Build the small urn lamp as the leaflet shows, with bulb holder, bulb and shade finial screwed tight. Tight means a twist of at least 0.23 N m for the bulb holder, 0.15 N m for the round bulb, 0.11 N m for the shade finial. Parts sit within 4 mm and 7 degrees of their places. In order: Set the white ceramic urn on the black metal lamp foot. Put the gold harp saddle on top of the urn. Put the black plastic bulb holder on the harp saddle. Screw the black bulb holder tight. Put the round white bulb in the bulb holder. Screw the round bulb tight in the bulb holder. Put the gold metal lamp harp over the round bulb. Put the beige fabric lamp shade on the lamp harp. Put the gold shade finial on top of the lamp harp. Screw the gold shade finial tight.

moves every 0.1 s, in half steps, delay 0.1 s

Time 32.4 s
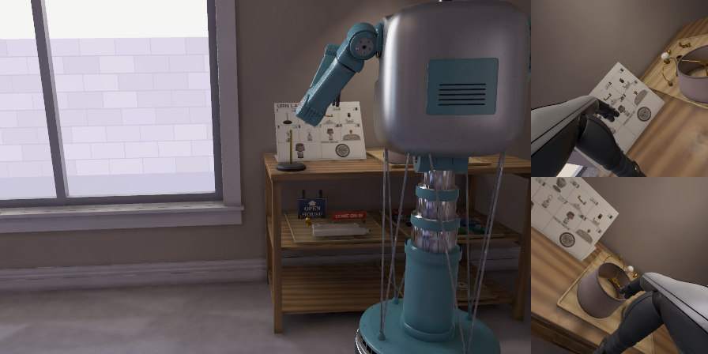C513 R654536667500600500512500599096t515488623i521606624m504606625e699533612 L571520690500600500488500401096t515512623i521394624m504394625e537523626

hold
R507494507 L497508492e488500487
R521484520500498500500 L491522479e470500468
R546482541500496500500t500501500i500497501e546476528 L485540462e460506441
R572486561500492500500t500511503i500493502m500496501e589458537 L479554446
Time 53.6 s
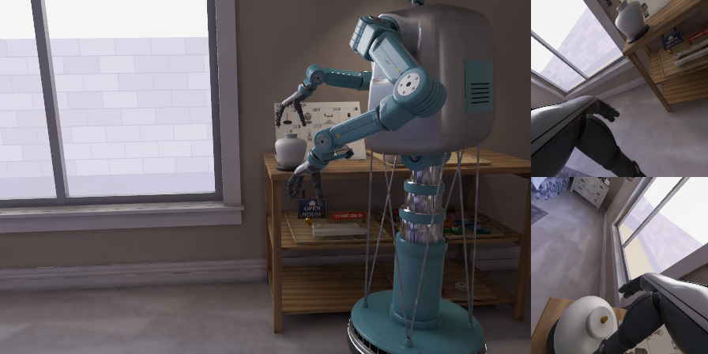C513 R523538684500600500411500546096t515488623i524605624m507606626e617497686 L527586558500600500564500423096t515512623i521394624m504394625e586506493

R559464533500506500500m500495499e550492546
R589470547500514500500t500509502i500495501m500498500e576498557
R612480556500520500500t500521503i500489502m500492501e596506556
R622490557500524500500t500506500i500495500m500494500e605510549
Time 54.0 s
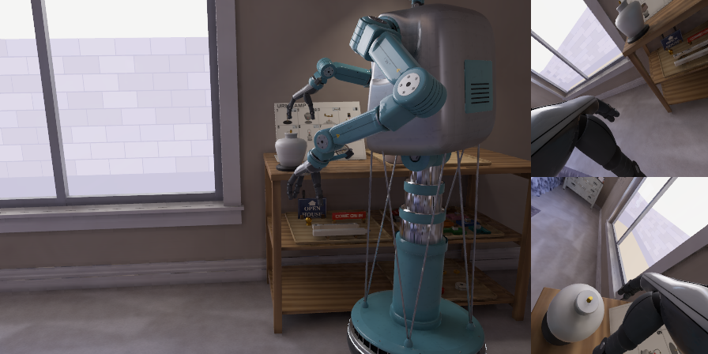C513 R540532693499600500416499554085t515499625i524598626m507601625e631497696 L527586558500600500564500423096t515512623i521394624m504394625e586505493

R624500557500526498500i500497499m500495500
R622504557500526498500t500498498i500497499m500494500
R621506559500526498500t500502499i500496500m500489500
R621508559500526498500t500507500i500492500m500493500
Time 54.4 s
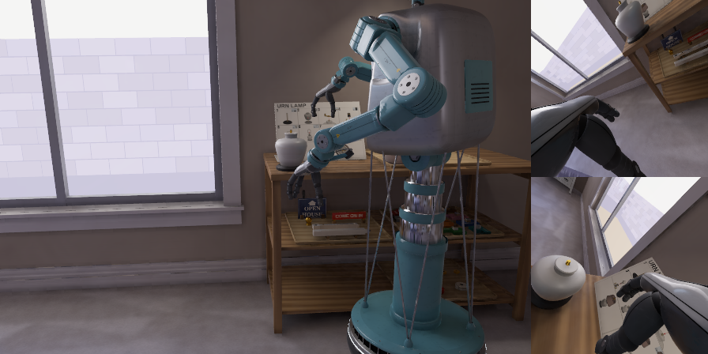C513 R565532705499600501427499568074t515503624i523592625m507591625e654499703 L527586558500600500564500423096t515512623i521394624m504394625e586506493

R624512557498526498500t500506500i500489500m500491500e616488509
R624516557498526498500t500508500i500488500m500493500e619482503
R623518559500526498500t500511500i500494500m500489500e616478493
R621518559500524498500t500512500i500494500m500494500e611472486
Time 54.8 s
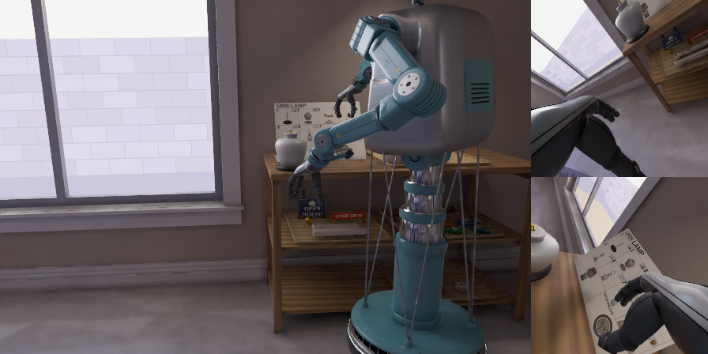C513 R591535717500600500441500581053t515512624i523579625m507580625e679496703 L527586558500600500564500423096t515512623i521394624m504394625e586505493

R621516559500524500500t500511500i500495500m500495500e608464480
R623518559500526500500t500503500i500495500m500495500e602456475
R621518559500526498500t500502500i500495500m500495500
R619518559500526498500t500502500i500496500m500495500
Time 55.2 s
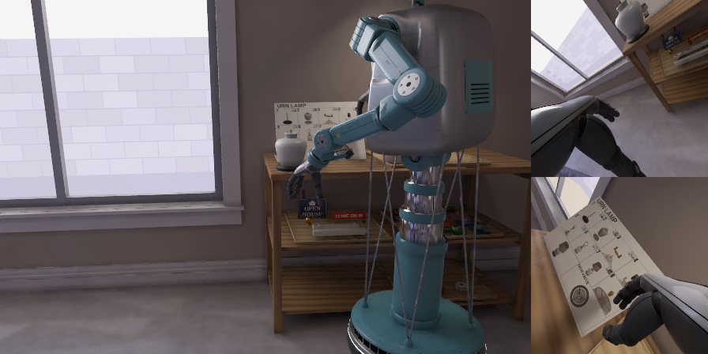C513 R617539729500600500457500590038t515520624i523573625m507573625e701487698 L527586558500600500564500423096t515512623i521394624m504394625e586506493

R617522560500526500500t500510498i500495499m500496499
R617524562500524500500t500501500i500498500m500498500
R619524559500524500500t500505499i500497499m500497499
R621522559500526500500t501513497i499493499m499492498
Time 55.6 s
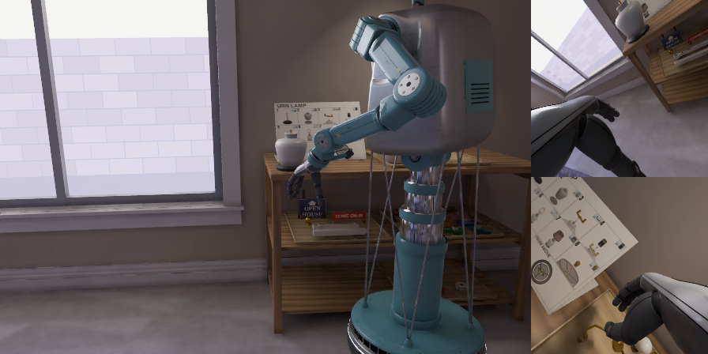C513 R641543742500600500474500596029t515525624i523569625m507570625e714476691 L527586558500600500564500423096t515512623i521394624m504394625e586506493

R621522559500526500500t500498501i500501501m500501501
R621526559502526498500
R621532559502526498500t499491502
R619536559500524500500m500502500
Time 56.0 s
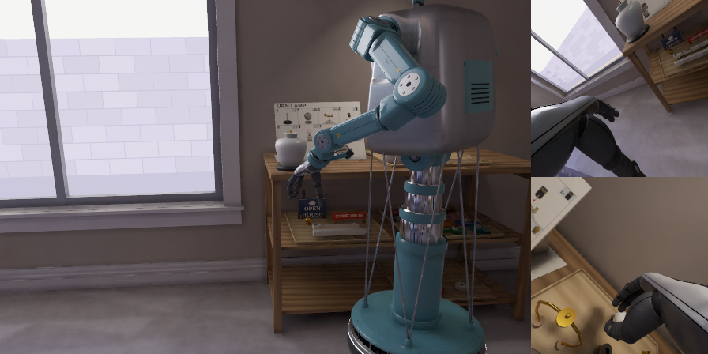C513 R667549754500600500492500600031t515524624i523570626m506570626e719469687 L527586558500600500564500423096t515512623i521394624m504394625e586506493

R616536558500524500500
R618534555500526500500
R616538556502526500500
R614544554502524498500
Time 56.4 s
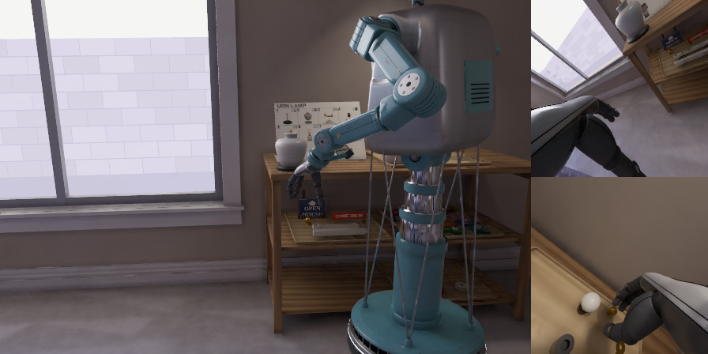C513 R692557766500600500511500599032t515523624i523570626m506571625e718470687 L527586558500600500564500423096t515512623i521394624m504394625e586506493

R607550551500518498500
R597554546500512500500
R567552532502506500500
R535544520
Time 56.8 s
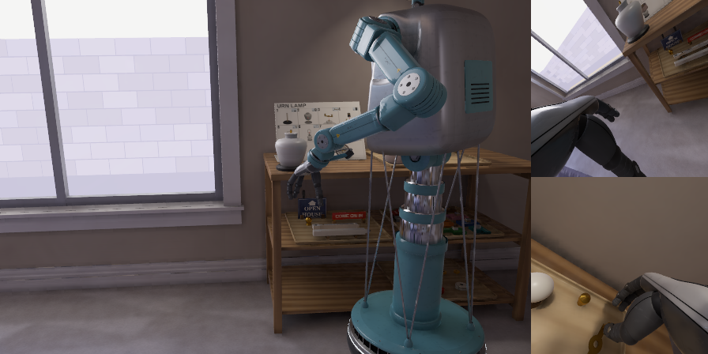C513 R711567775500600500520500598032t515523624i523570626m506571625e714481690 L527586558500600500564500423096t515512623i521394624m504394625e586506493

R511528509
R502512504
R500504502
hold
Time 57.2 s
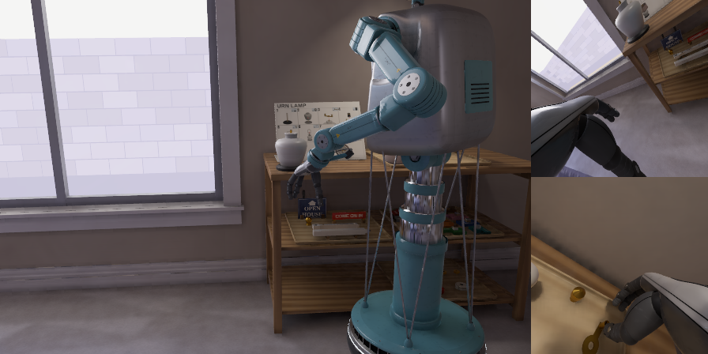C513 R713571776500600500520500598032t515523624i523570626m506571625e711485691 L527586558500600500564500423096t515512623i521394624m504394625e586506493

hold
R500500500
hold
R502504500
R504510498500502500500
R505520495
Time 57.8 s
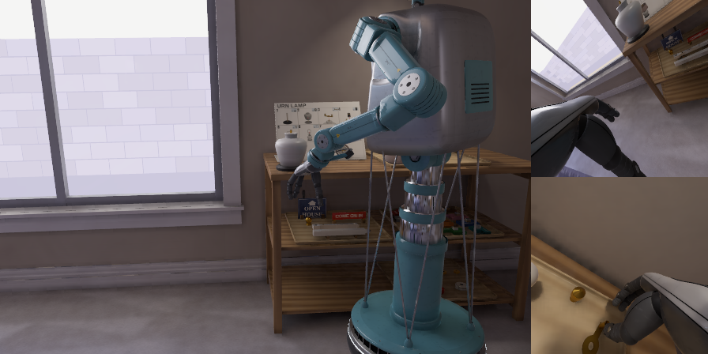C513 R713572776500600500520500598032t515523624i523570626m506571625e711486691 L527586558500600500564500423096t515512623i521394624m504394625e586506493

R507530495500502500500
R507536495500502500500
R506536497500502500500
R502528498
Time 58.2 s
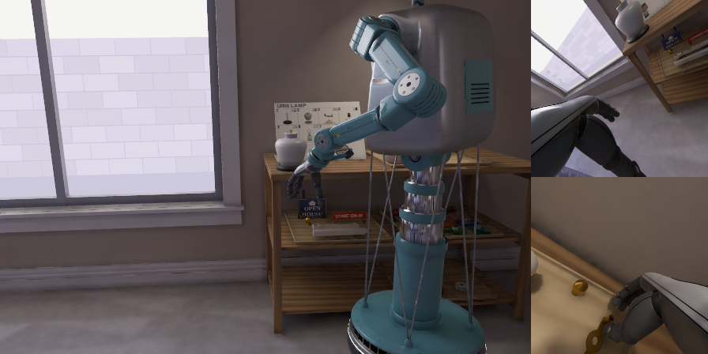C513 R715578775500600500522500598032t515523624i523570626m506571625e708491691 L527586558500600500564500423096t515512623i521394624m504394625e586506493

R500516500
R500508500
hold
hold
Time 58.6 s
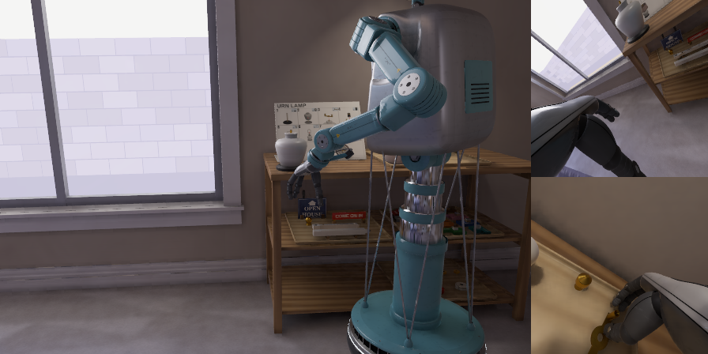C513 R715581775500600500522500598032t515523624i523570626m506571625e707493691 L527586558500600500564500423096t515512623i521394624m504394625e586506493

hold
Rt500506500i500493500m500495500
hold
Ri500493499m500495500
Rt500505500i500493499m500495500
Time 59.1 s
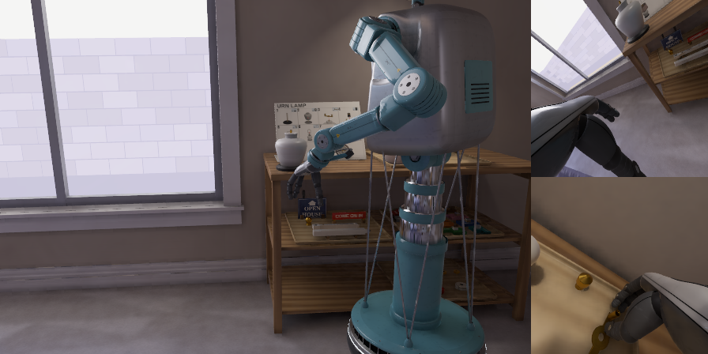C513 R715581775500600500522500598022t515528624i523564626m506566625e707493691 L527586558500600500564500423096t515512623i521394624m504394625e586506493

Rt500504500i500494500m500495500
Rt500504500m500495500
Rt500505500i500495500m500495500
Rt500505500i500494500m500495500
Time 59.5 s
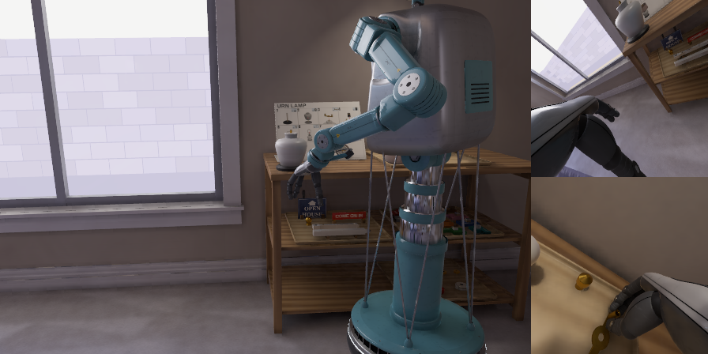C513 R715581775500600500522500598012t515533624i524558626m506561625e707493691 L527586558500600500564500423096t515512623i521394624m504394625e586506493

Rt500505500i500494500m500495500
Rt500501500i500495500m500495500
Rt500504499i500498499m500498499
Rt500508497i499497498m500497498
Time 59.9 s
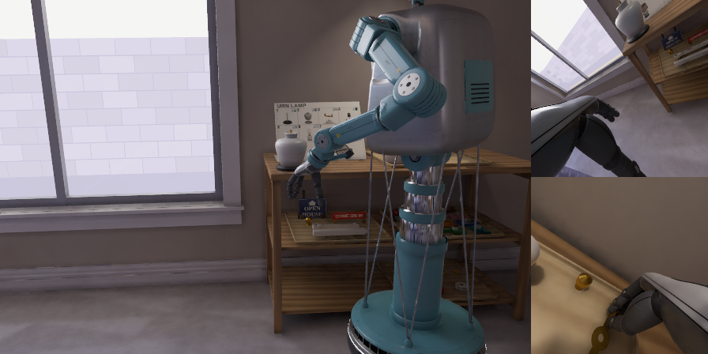C513 R715581775500600500522500598005t515535625i524553626m506556626e707493691 L527586558500600500564500423096t515512623i521394624m504394625e586506493

Rt501512496i499496498m500496497
Ri499499498
Rt501509498i500501500m499494498
Rt500506499m499495499
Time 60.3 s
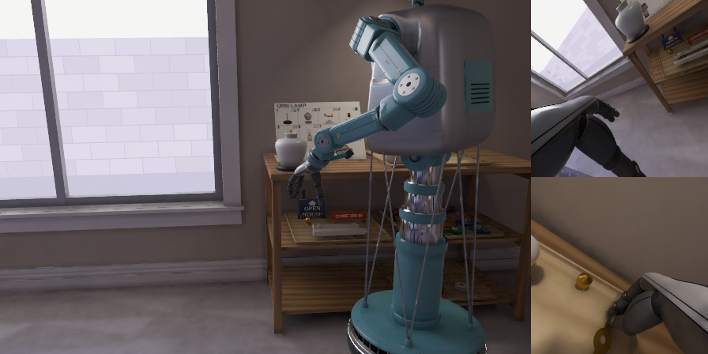C513 R715581775500600500522500598001t515538624i523550625m507557626e707493691 L527586558500600500564500423096t515512623i521394624m504394625e586506493

Rt500502500i500498500m500498500
Rt500499500m501500500
Rt500498500i500499500m501501499
Rt500498499i499501500m500502499
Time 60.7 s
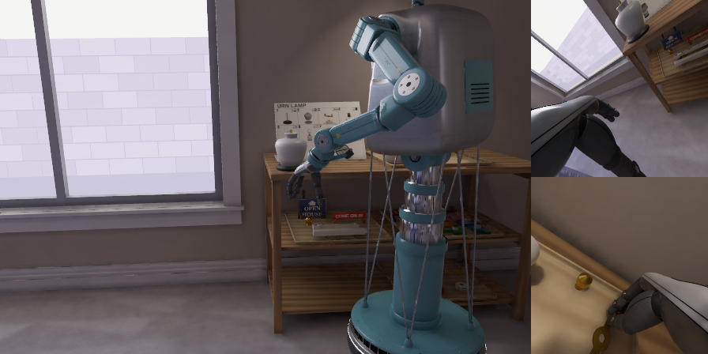C513 R715581775500600500522500598003t516536625i524550626m507558626e707493691 L527586558500600500564500423096t515512623i521394624m504394625e586506493

hold
hold
hold
Rt500498500i501511502m500501500
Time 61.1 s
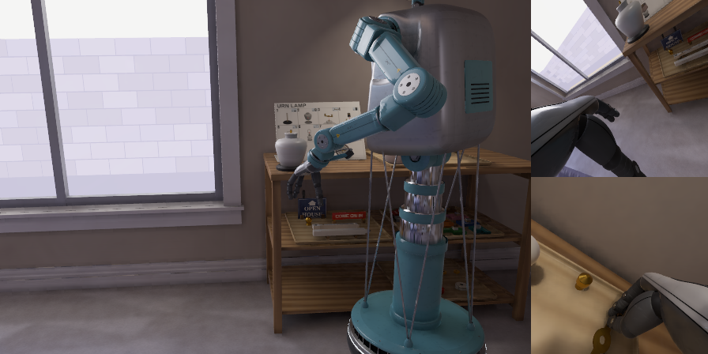C513 R715581775500600500522500598004t516535624i522548625m507560625e707493691 L527586558500600500564500423096t515512623i521394624m504394625e586506493

Rt500494501i501516502m500505500
Rt500495500i502515501m500504500
Ri501511500
Ri501504499
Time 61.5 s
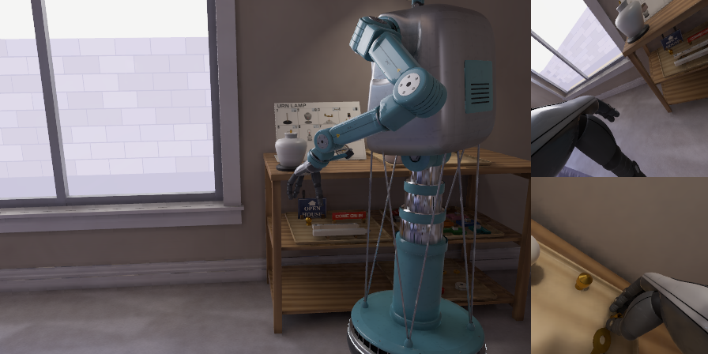C513 R715581775500600500522500598018t516530624i523561626m507564625e707493691 L527586558500600500564500423096t515512623i521394624m504394625e586506493

hold
Rt500498501i500501499m500502500
R500496500t499495501i500506500m500506500
R500490500t500498500i500503500m500502500e502486504
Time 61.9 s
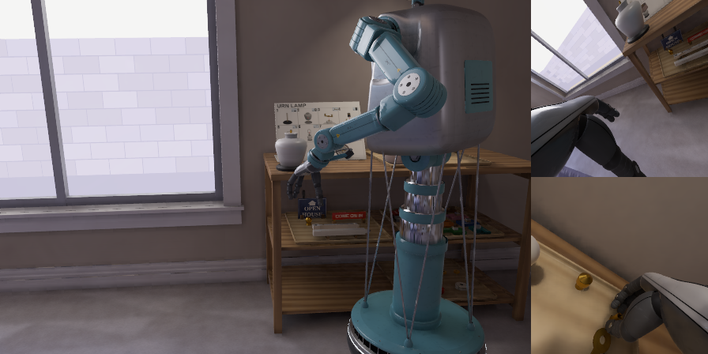C513 R715581775500600500522500598023t515528625i524566626m507566625e707493691 L527586558500600500564500423096t515512623i521394624m504394625e586506493

R500476502t500496500i500505500m500504500
R500462502
R502464500
R500472500
